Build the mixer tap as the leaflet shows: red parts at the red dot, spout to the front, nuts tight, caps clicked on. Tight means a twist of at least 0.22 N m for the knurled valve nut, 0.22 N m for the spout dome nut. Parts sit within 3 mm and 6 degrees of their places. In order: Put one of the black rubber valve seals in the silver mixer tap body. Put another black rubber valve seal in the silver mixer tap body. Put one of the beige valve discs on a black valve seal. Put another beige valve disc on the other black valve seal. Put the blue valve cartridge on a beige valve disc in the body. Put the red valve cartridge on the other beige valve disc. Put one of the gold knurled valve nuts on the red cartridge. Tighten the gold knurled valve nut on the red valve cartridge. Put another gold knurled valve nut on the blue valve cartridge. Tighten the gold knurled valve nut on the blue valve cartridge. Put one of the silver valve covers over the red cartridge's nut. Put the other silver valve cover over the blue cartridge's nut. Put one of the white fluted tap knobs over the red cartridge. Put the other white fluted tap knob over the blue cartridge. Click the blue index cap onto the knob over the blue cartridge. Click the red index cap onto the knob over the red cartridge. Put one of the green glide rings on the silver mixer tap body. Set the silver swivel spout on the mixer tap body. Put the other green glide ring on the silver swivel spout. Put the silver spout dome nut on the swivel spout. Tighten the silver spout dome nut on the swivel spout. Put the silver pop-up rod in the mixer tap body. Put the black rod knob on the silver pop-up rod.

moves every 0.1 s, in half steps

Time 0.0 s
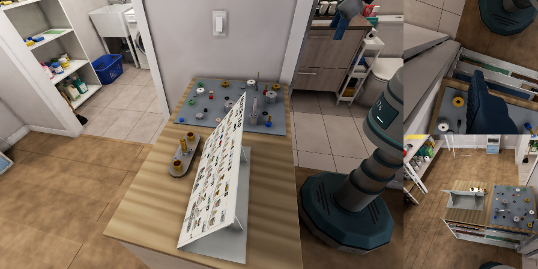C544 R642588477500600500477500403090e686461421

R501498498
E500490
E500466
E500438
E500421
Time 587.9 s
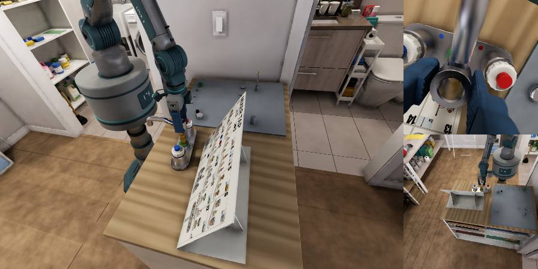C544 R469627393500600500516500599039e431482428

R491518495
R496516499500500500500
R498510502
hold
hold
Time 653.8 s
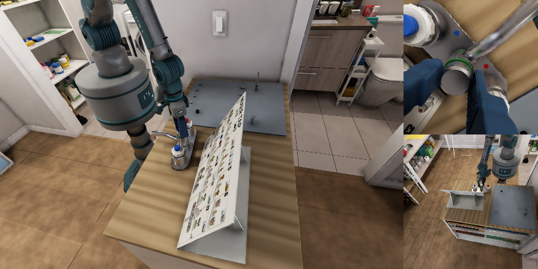C544 R466633391500600500464500593035e433485425

R504498506500536500500
R505498506500538500500
R505498505500538498500
R505498505500538498500
R506498505500538500500
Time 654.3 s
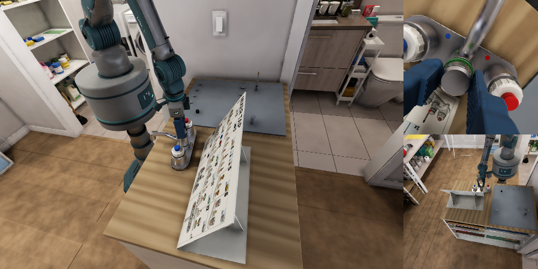C544 R467633391500600500495500600035e433486425

R506498504500538500500
R504498504500536500500
R504498503500536500500
R505498503500538500500
R505498503500538500500
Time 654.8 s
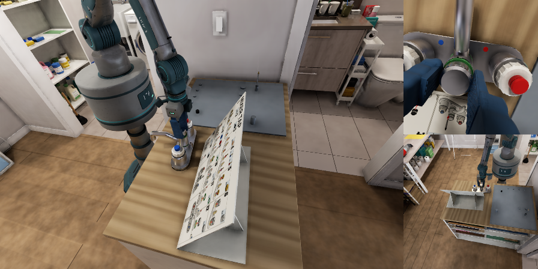C544 R469633390499600500532500595035e434486425

R505498502499538498500
R505498502499538498500
R505498502500538500500
R505498501500538500500
R506498501500538500500
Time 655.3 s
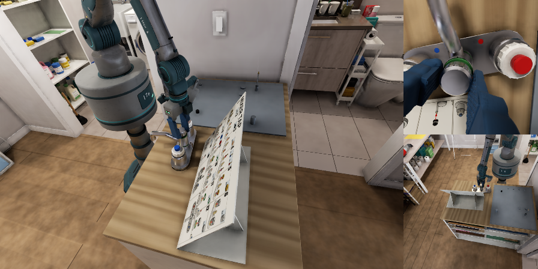C544 R470633389499600500563500578035e435487424

R504498502500538500500
R506498500499538499500
R506498500499538499500
R506498499500538500500
R504498501500538500500
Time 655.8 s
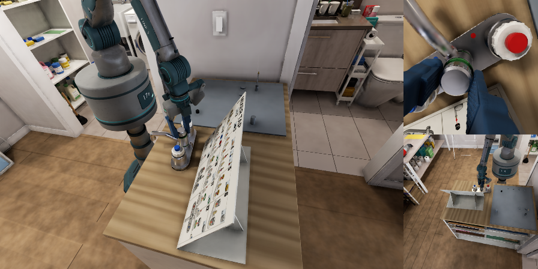C544 R471633388500600500584500555035e435488424

R504498500500538500500
R503498499498538499500
R503498499498538499500
R503498499500536500500
R502498501501528498500
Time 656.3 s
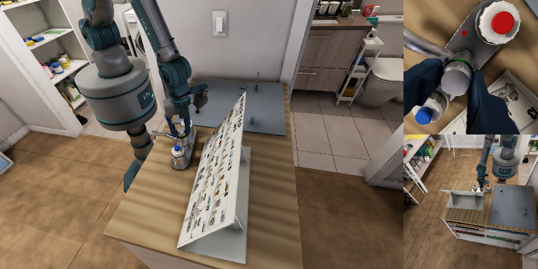C544 R472633387499600500597501523035e435488423

R502498502500520498500
R502498502500514500500
R502498502500512500500
R502498502500512500500
R502498502500512500500
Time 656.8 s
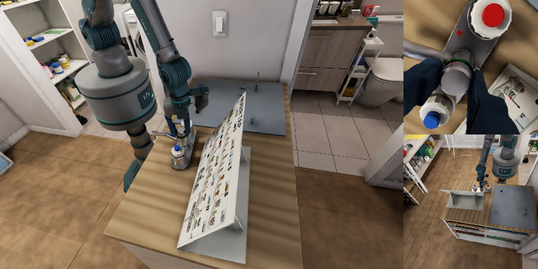C544 R472633386500600500600500506035e435488423

R502498502500514500500
R502498502500514500500
R502498502500512500500
R502498502500512500500
R502500502500512500500
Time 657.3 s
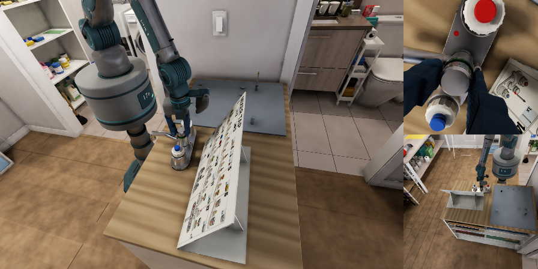C544 R472633386500600500600500494035e435489422

R502500502500514500500
R502498500500524500500
R500498498500532498500
R500498498500538498500
R500498498500538500500
